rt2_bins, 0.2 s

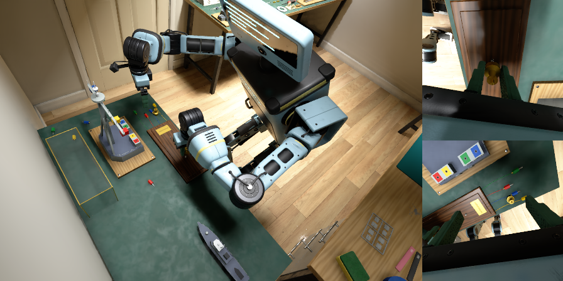R 576 -183 195, 0 0 -100, 0 -100 0, 110. L 459 60 66, 0 0 -100, 100 0 0, 26. Base. Camera 710 538 889, -36 -48 -80, -90 40 17

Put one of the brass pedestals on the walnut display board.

0 128 128 128 128 128 128 0 128 128 126 128 128 128 255 128 128 128
